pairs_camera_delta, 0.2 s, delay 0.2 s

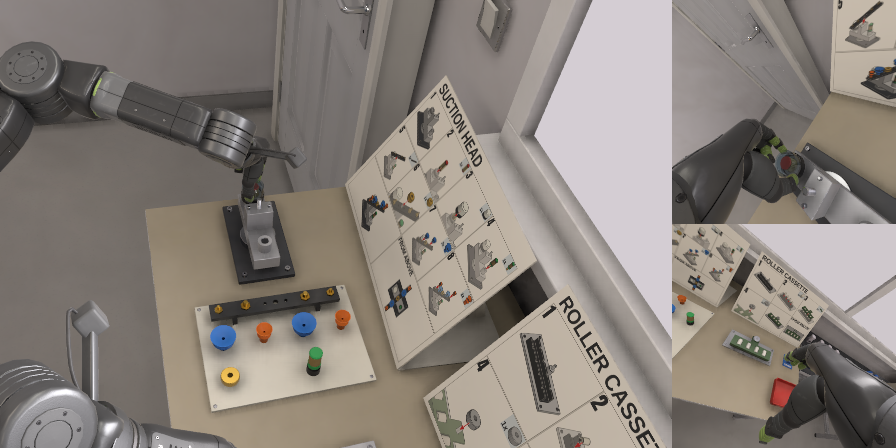R -133 258 643, -12 67 74, 99 3 13, 96, tips 15 -12 123, 21 106 124, 4 106 125, -13 107 122, -28 104 102. L -147 -67 1208, -12 67 74, -19 71 -67, 20, tips 15 -23 124, 15 -72 125, 7 -44 71, -10 -40 63, -21 -39 57. Base. Camera 954, 11 -66 -74

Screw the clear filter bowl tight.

R: position x=+0 y=+0 z=+0 rotation rx=+0.0 ry=+0.0 rz=+0.1 | L: position x=+0 y=+0 z=+0 rotation rx=-6.1 ry=+33.6 rz=+37.1 grip=-15 thumb thumb_x=+1 thumb_y=-11 thumb_z=-2 index index_x=+2 index_y=+12 index_z=-3 middle middle_x=+0 middle_y=+0 middle_z=-5 ring ring_x=+0 ring_y=+0 ring_z=-4 little little_x=+0 little_y=+0 little_z=-3 | base forward=+0 left=+0 turn_left=+0.0
